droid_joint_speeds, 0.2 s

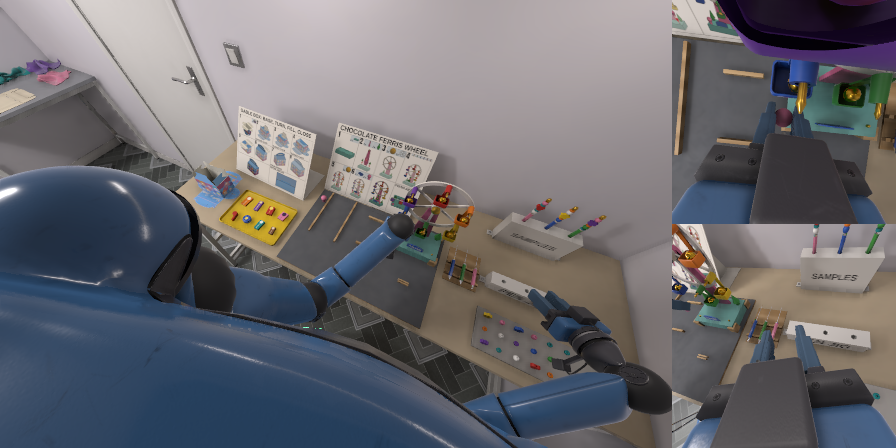R joints 47 -1 120 51 -88 -53, 480 -392 218, 80 28 -53, 33 -94 0, 33. L joints -27 15 92 -15 -80 21, 591 21 100, 51 2 -86, -7 -100 -7, 24. Torso joints 710. Base. Camera 94 31 823, 49 24 -84, 44 -90 0

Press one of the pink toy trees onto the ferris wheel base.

[-0.02, -0.01, 0.02, -0.01, 0.01, 0.01, 0.65, -0.24, 0.11, -0.40, -0.22, 0.15, 0.51, 0.80, 0.000, 0.000, 0.000, 0.00]
